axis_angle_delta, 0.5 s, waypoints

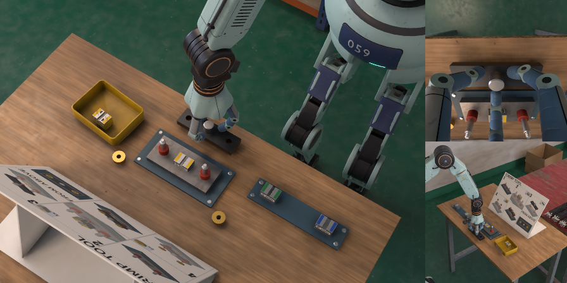R 412 -197 40, 0 0 -100, 52 86 0, 38, tips 0 -27 147, 23 13 147, -23 14 146. Base. Camera 996 180 1191, -42 -26 -87, -54 84 1

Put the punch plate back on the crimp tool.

position: 0.0 0.0 0.0; rotation: -0.51 -0.81 0.28 0.1; gripper: 2.6; thumb: 0.0 0.7 0.0; index: -0.5 -0.3 0.0; middle: 0.4 -0.2 0.0
base: 0.0 0.0 0.0
